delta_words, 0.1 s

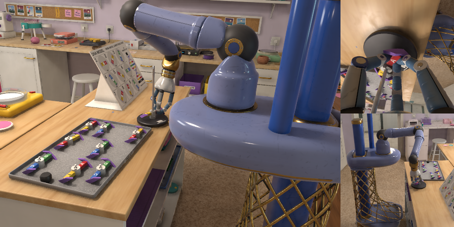R -27 463 1156, -20 96 -20, 71 0 -71, 6, tips 0 -22 146, 5 2 146, -5 2 146. Base. Camera 1270, 2 38 93, 100 -4 0

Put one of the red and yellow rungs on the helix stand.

R right 0 tipaway 0 close 2t500488500i505504501m495504501 B500500500
